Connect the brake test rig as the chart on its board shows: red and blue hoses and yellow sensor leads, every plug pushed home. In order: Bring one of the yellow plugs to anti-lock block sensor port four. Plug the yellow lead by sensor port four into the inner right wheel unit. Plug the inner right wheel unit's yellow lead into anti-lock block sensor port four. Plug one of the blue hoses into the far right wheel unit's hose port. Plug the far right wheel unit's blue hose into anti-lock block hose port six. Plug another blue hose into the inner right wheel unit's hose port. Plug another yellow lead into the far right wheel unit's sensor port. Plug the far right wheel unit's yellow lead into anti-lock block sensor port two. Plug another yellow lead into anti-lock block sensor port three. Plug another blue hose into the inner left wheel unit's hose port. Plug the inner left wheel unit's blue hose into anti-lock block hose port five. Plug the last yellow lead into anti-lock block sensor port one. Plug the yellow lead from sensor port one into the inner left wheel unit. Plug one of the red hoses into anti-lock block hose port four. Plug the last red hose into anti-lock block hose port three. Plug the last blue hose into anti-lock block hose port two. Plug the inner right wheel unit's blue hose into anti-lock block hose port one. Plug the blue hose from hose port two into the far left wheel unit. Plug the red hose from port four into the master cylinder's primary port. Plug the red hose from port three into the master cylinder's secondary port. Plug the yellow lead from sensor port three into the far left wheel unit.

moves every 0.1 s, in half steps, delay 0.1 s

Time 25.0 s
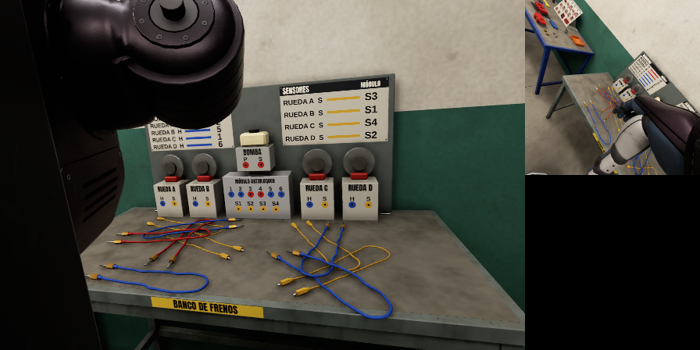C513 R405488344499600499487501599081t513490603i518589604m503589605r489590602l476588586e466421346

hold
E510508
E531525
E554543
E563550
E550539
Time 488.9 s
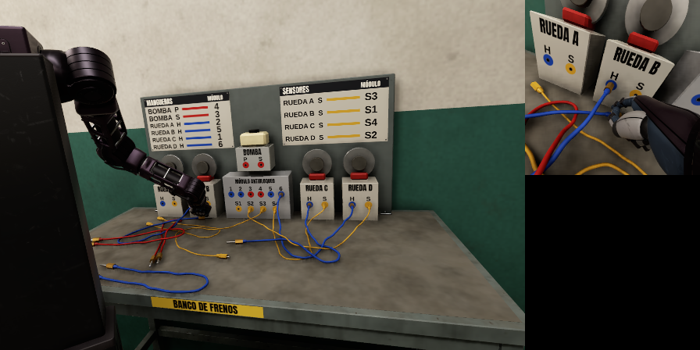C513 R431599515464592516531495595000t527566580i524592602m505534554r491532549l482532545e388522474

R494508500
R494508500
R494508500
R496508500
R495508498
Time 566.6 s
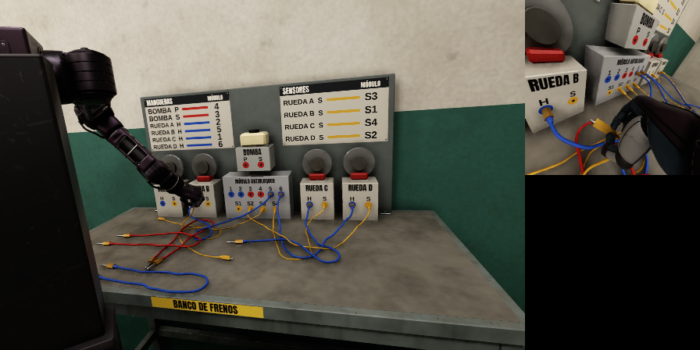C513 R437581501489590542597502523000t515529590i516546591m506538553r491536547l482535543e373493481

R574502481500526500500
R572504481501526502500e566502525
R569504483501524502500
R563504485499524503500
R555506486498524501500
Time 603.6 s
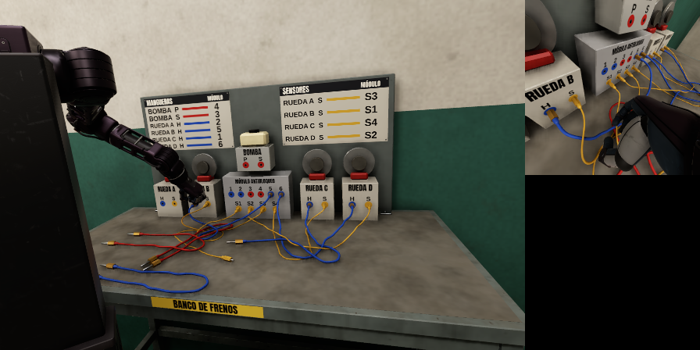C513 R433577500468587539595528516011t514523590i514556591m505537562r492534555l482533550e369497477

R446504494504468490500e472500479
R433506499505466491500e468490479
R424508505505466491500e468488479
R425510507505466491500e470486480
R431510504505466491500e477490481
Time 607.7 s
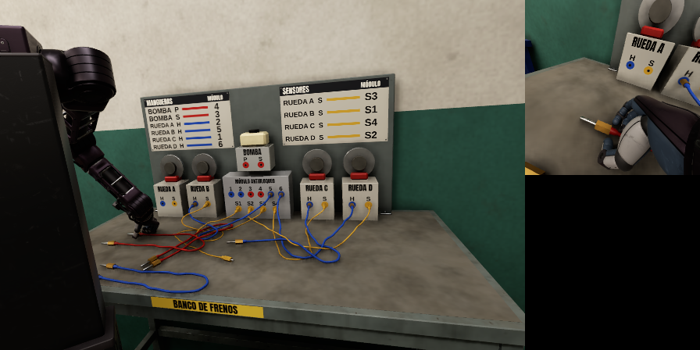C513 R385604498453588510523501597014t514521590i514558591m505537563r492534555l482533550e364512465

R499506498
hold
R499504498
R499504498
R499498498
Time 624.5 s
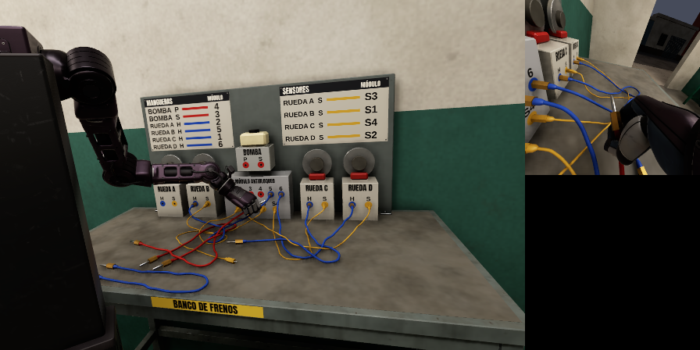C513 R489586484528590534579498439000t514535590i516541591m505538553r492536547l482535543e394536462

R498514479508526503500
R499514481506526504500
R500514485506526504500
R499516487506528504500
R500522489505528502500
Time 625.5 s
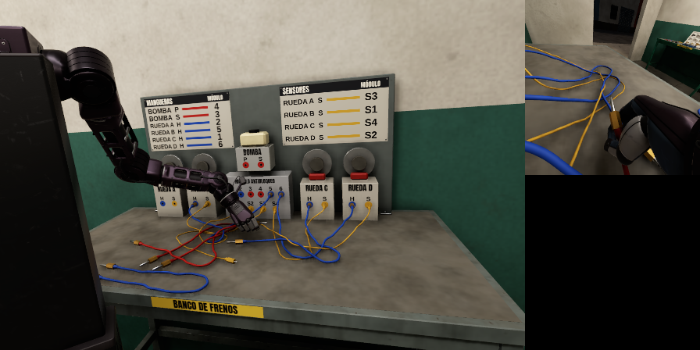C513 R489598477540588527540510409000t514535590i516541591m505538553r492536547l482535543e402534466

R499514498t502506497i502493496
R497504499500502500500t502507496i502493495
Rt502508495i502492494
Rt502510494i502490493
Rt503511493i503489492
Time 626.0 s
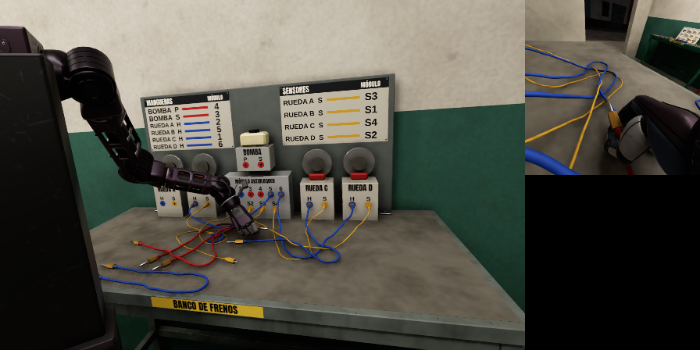C513 R489601477542587525535511407000t514535591i516541592m505538552r492537547l482535543e405535466

Ri503489491
Rt503512492
Ri503488491
Rt503514491i503487490
hold
hold
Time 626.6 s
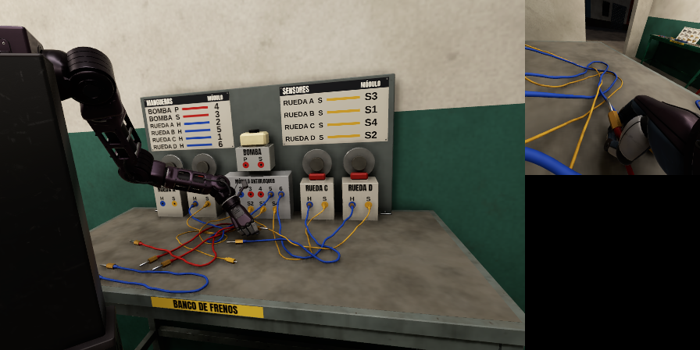C513 R489601477542587525535511407000t514535591i516541592m505538552r492537547l482535543e405535466

hold
Ri503487489
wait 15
R499500498500494500500
R499500498497486499500
R501500497496476500500
R500500500496472500500
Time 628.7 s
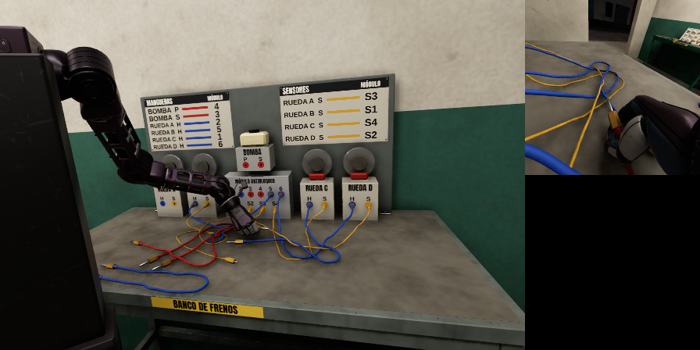C513 R489601477541587527539510408000t514535591i516541592m505538552r492537547l482535543e404535465

R499500498496468500500
R499500498494468500500
R501500497493468499500
R502500499495468498500
R500502500496470500500
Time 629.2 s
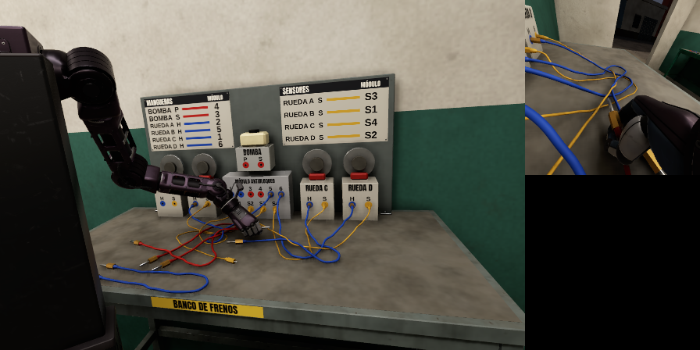C513 R490601477532589532562505422000t514535591i516541592m505538552r492537547l482535543e401538461

R499502498494470500500
R500502500496468500500
R500502500496468500500
R500502500496468500500
R502500499496470500500
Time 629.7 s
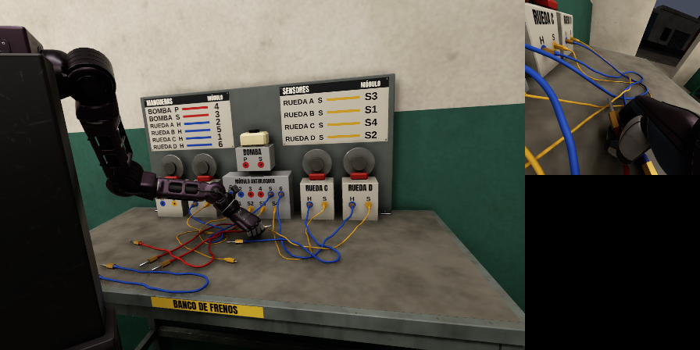C513 R490602477523591535581502441000t514535591i516541592m505538552r492537547l482535543e400542455

R500500500496476500500
R499500498497484499500
R499504498498492501500
R499506498500496500500
R499508498
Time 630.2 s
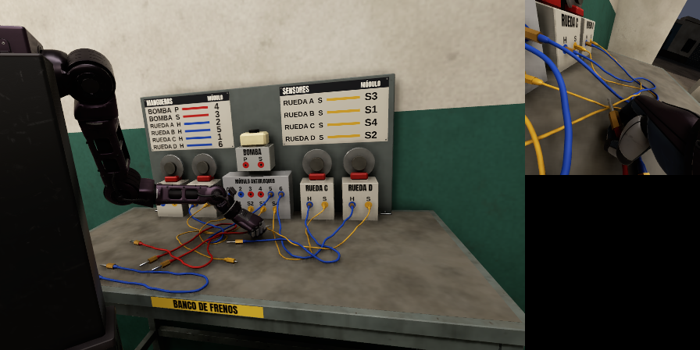C513 R490603477517592536590500456000t514535591i516541592m505538552r492537547l482535543e401546449

R497506499
R497504499
R498504501
R497504499
R497504499
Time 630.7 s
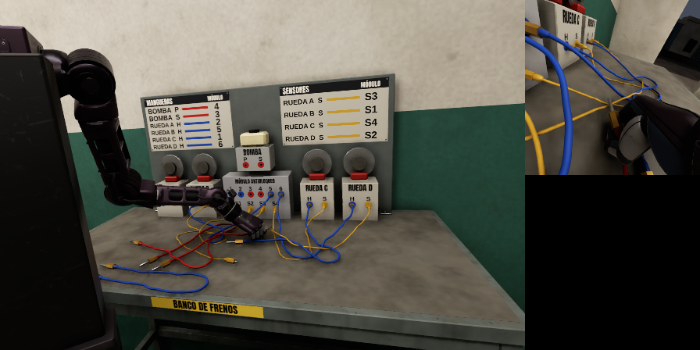C513 R490604477517592536590500457000t514535591i516541592m505538552r492537547l482535543e401546448

hold
hold
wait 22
Rt502509494i502492493m500500502r500499501l500500501
Rt501497498i500505498m500500504r500499503l501498504
Rt500487501i498516500m500498507r500499505
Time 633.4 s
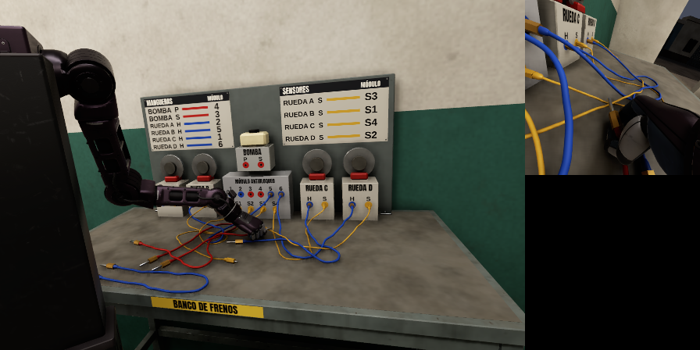C513 R490605477517592536590500457000t514535591i516541592m505538552r492537547l482535543e401546448

Rt500483501i498518501m500499506r500498507l501498505
Rt499483501i497515501l500499504
Rt499487500i499507500m500500504
Rt499491500m500500504r500500502
Rl500500501
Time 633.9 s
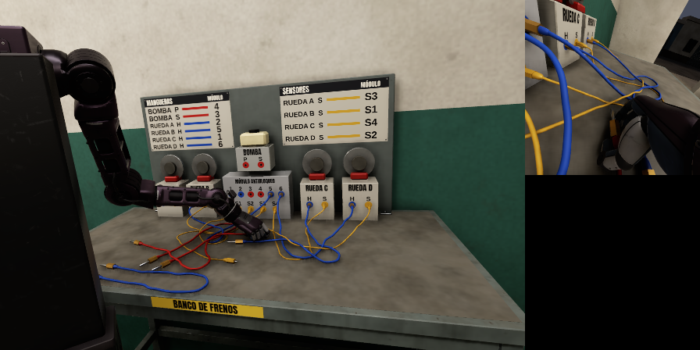C513 R490605477517592536590500457018t514518590i514559591m505536560r492534554l482533549e401546448

R499498498500506500500t500504499i501496499m500501500
R499498498500512500500t500509498i501493498m500500497r500500497l500500498
R497496499500518500500t500511498i501492498r500500497l501500498
R497496499500524500500t500506499i500496499m500500497
R497496499500530500500t500504500i500498500m500500497r500500498l501500498
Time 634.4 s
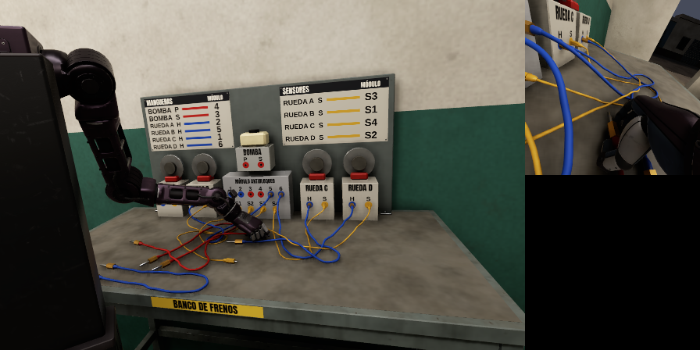C513 R490605477519592535587501451014t514519589i515556590m505537560r492534553l482533548e401544451

R500496500500532500500t500502500i500499500r500500498e509474544
R499498498499532498500m500500497r500500498l500500498e511476539
R501498497499530498500t500502500i500497500r500501498l500501499
R499498498502530499500m500500499
R499498498502530499500t500502500r500501500l500501500
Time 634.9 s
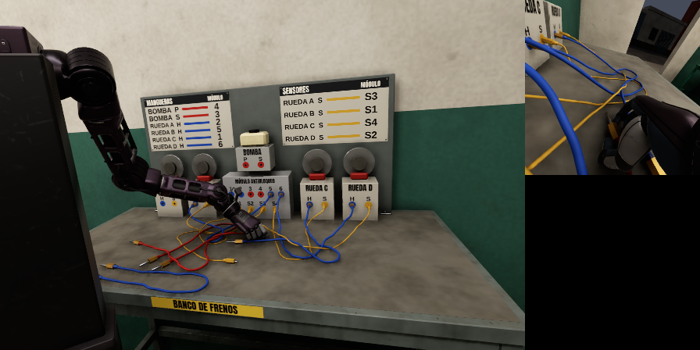C513 R490605477528592528571500430013t514521590i514556591m505537556r492534551l483533546e403539461

R497498499500530500500m500500501
R500498500499532498500m500500502r500500501l500500501
R500498500499532498500r500499502
R500498500500530500500m500500502l500499502
R498498501500524500500m500500502
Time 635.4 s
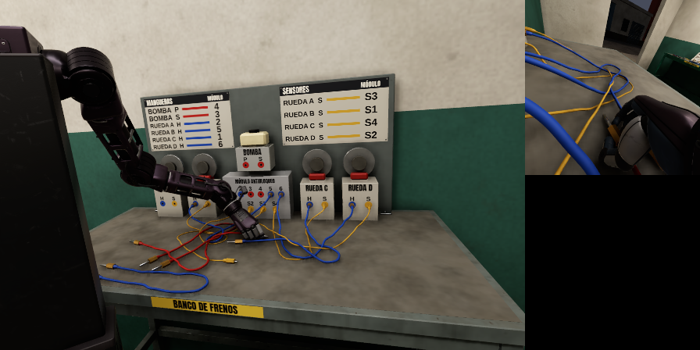C513 R491604477536591520549500413010t514523590i515554591m505537558r492535551l482534546e408537464

R500498500502518499500t500497500i500504500m500500502r499500501
R497500499500512500500l500500501
Rt500498500m500500503r500500502l500500502
Rt500498500i500503500
R499498498r500500502
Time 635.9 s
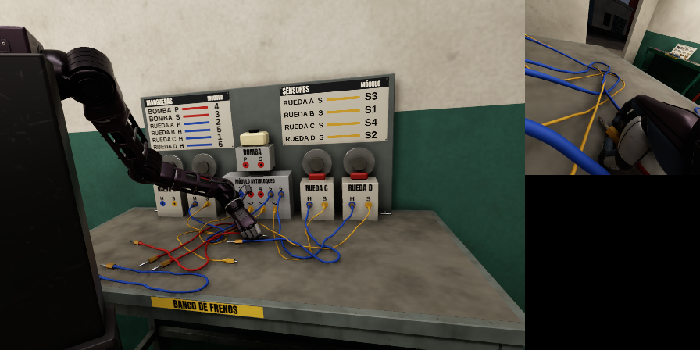C513 R491605477538591515536500407014t514521590i515558591m505537560r491534553l482533548e412535465

Rl500500501
hold
R497498499502500499500
R496498500502504499500
R494498500500508500500
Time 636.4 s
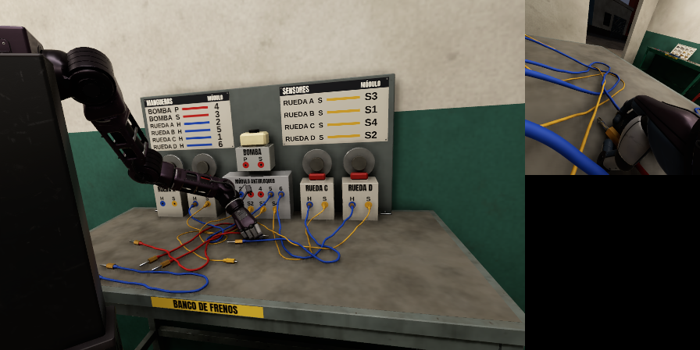C513 R491604477538591515536500407016t514519590i515560591m505537562r491534555l482533550e412535465

R494496500500514500500
R491494499500518500500
R489494500502520499500
R487496501500520500500
R487498501500518500500
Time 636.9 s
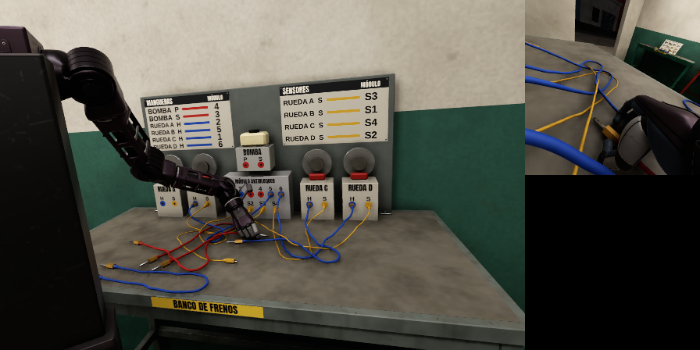C513 R489604478540591511525501403016t514519590i515560591m505537562r491534555l482533550e413534467

R486498502500516500500
R485498500500514500500
R483498500500512500500
R485500500501510502500
R487500501
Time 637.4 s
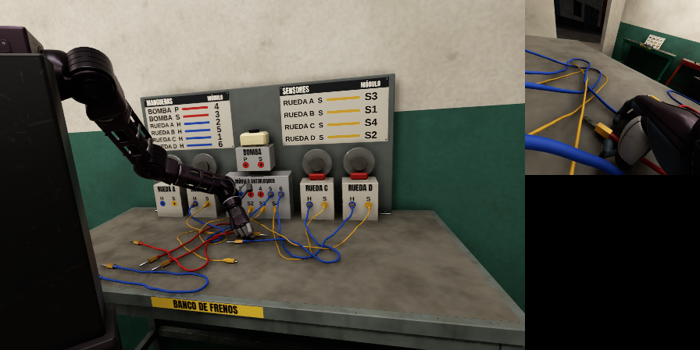C513 R486604478541591505511501401016t514519590i515560591m505537562r491534555l482533550e415533468

R494500500500502500500
hold
hold
hold
Rt500505500i500495500
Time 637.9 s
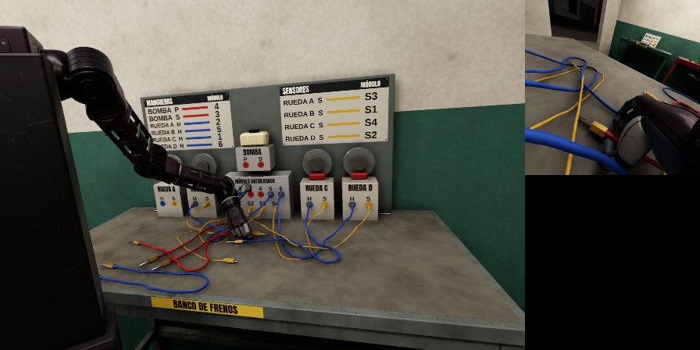C513 R484604478541591504508501400016t514519590i515560591m505537562r491534555l482533550e415532468

R498500501
R499500503
R500498504i500495500
R500498504
R500498504t500501500i500495500
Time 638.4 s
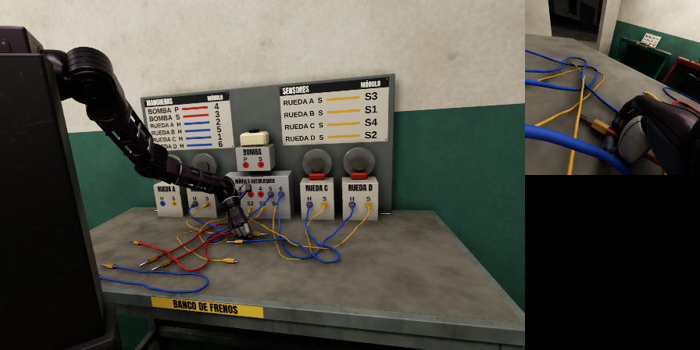C513 R484604479541591504509501400009t514524590i515555591m505536562r491534555l482533550e416532469

Rt500502500i500495500
Rt500503500i500495500
Rt500503500i500495500
Rt500503500i500495500
R497500499t501501499i501497498
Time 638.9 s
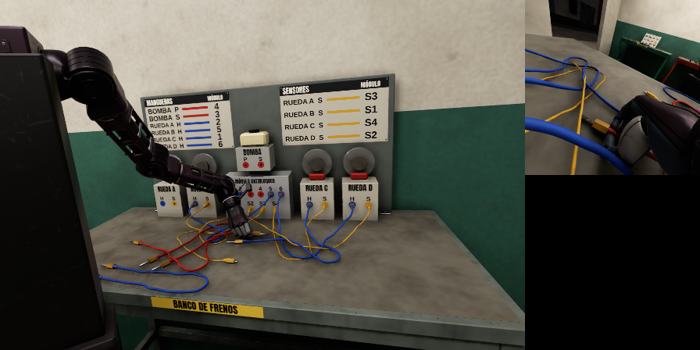C513 R485604480541591504509501400003t514527590i515548592m505536562r491534555l482533550e416532469

Rt501507497i501493496m500500498r500500498l500500498
Rt502512494i503488492m500500497
Rt502513494r500500498l501500498
Ri502488493m500500497r500500498l501501498
Rt501511495i502490494m500500497r500500498
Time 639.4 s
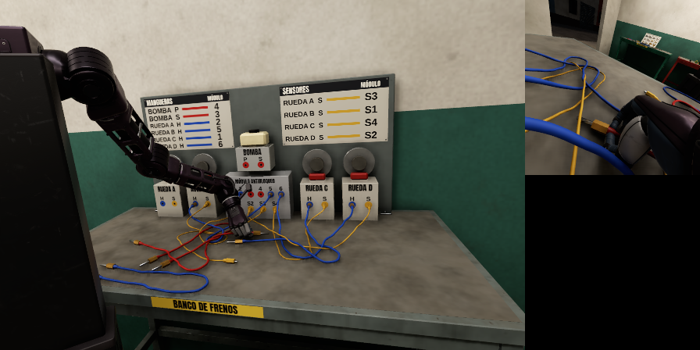C513 R484604480541591504509501400000t515528590i516545591m505536560r491534553l482533548e416532469

Rt500506498i501494497r500500498l500500498
R497498497m500500497r500500498l500500498
R491496493i501493497r500500498
R484494487t501507497m500500498r500500498l500500498
R480486478e462496507
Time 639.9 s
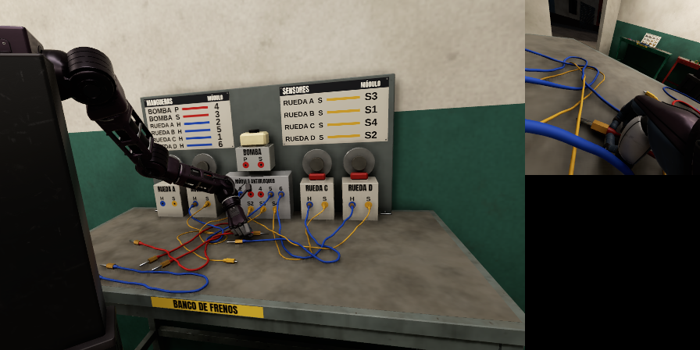C513 R484604480541591504508501400000t514528590i516546592m505537555r492534550l482534546e415532469

R484476472m500501498r500501498l500501498e457494506
R490470476e466492507
R500466485
R513466490499498498500
R525466492r500501499l500501499
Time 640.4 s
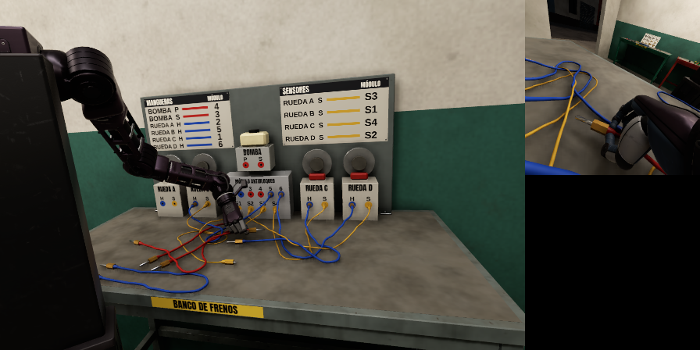C513 R481598475541591505509501400001t515528590i516546592m505538553r492535548l482535543e407531470

R532468494499498498500
R535470495499498498500
R535470495498496496500
R532470494498494496500
R530470494497492497500
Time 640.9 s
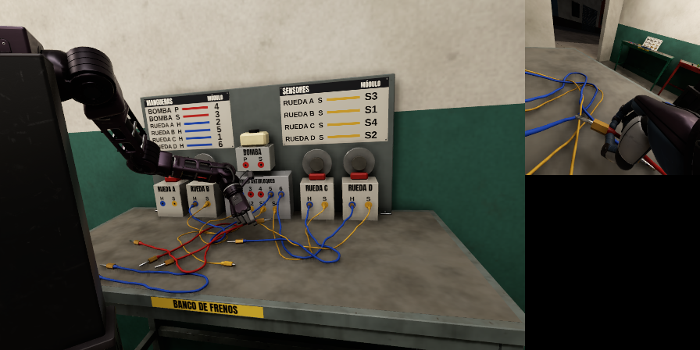C513 R489591473542590505511500401001t515528590i516546592m505538553r492536547l482535542e409529472

R532472498497492499500
R532472500497492499500
R531472502497492499500
R532472504497492497500
R530472505497494497500
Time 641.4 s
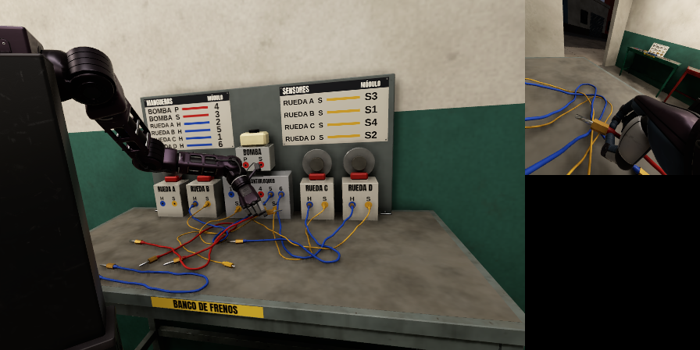C513 R498584473543590505518497402001t515528590i516546592m505538553r492536547l482535542e413528473

R532472504497494497500
R530474505497492499500
R526480505497492499500
R519486503e519490505
R509492501
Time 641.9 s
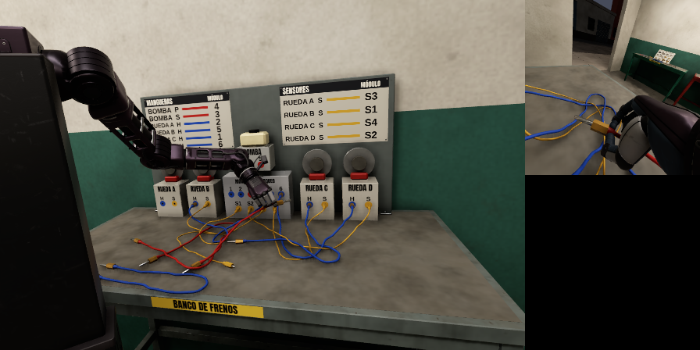C513 R506578475544590505524494403001t514528590i516546592m505538553r492536547l482535542e418527474

R502496499
hold
hold
hold
R497498499500498500500
R496498502500494500500
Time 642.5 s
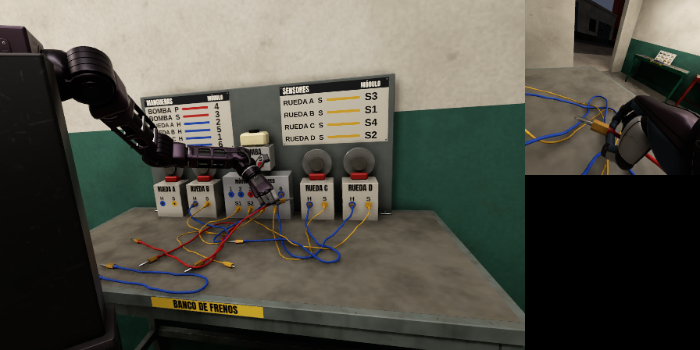C513 R507577475544589506524494403001t514528590i516546592m505538553r492536547l482535542e419526474

R491498504499488498500
R486498508497480499500
R480500510497474499500
R479498513497472499500
R480498515497470497500
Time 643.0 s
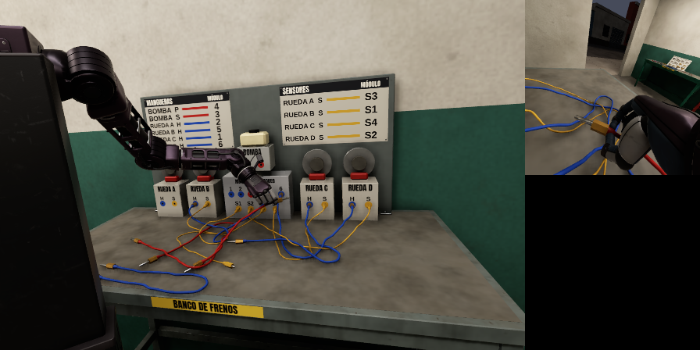C513 R505577477544589510537493407001t514528590i516546592m505538553r492536547l482535542e414527474

R481498516497470497500
R483500516497472499500
R483500516497472499500
R483500516499470498500
R481500516499470498500e472502494
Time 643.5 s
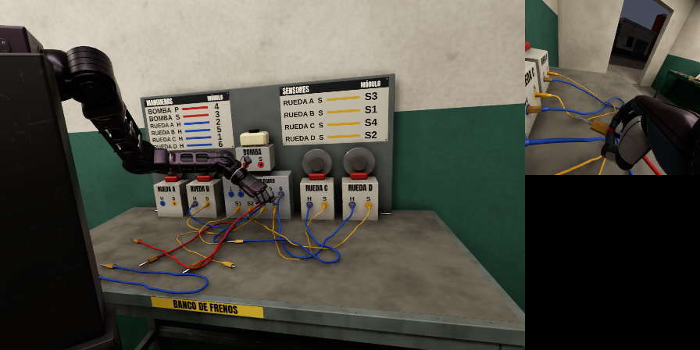C513 R500577482541589520561489421001t515528590i516546592m505538553r492536547l482535542e405529471

R481500516497470499500e474502495
R482502518499472498500
R480502519499470498500
R480502519499470498500
R480504519499470498500
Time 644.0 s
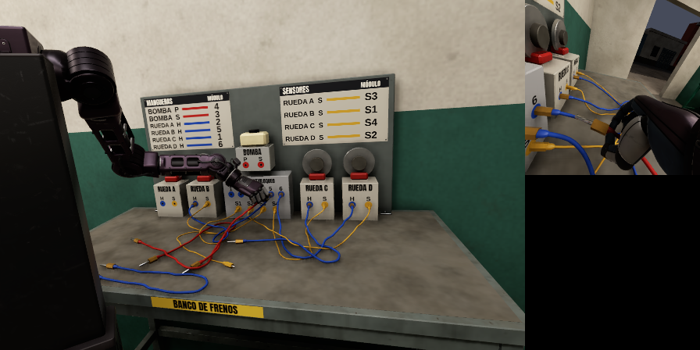C513 R496577487535589529579488440001t515528590i516546592m505538553r492536547l482535542e398531469

R480508521501470497500
R480508521501470497500
R483510522502470499500
R487510522500472500500
R492510527500478500500t501508497i501492495
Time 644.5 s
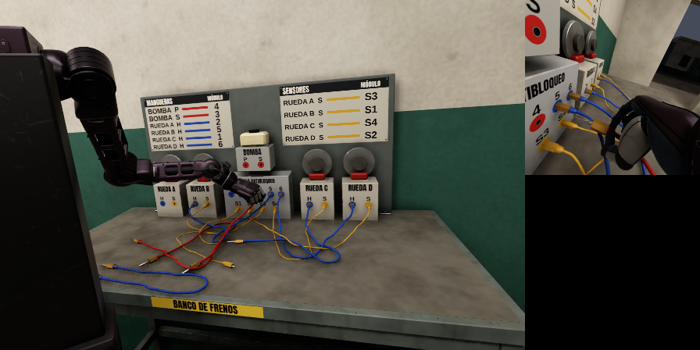C513 R492580493528588537592487462001t515528590i516546592m505538553r492536547l482535542e395535463

R497510529501484497500
R500508528502490499500
R501508523
R499504513
R500500504
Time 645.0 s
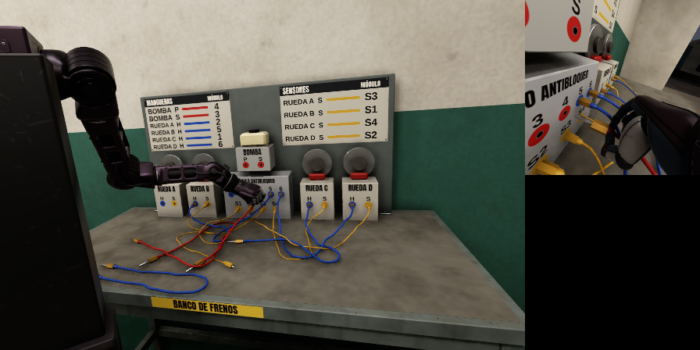C513 R491582500524588540595486472001t515528590i517545592m505538553r492536547l482535542e397537461

hold
hold
hold
R500498500
R500498504497500499500
R500500506496500500500
